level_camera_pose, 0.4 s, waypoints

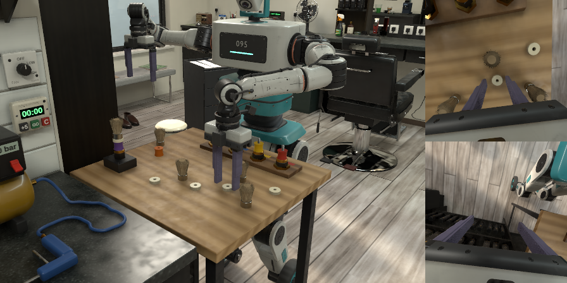R -295 362 1635, 0 100 0, 80 0 -61, 128. L 41 519 995, 0 100 0, 74 0 -67, 54. Base. Camera 542, 0 37 93, 100 0 0
R426590659500600500580500439128 L510630499500600500574500433054 B500500500

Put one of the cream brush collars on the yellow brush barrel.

L511632498500600500574500433054
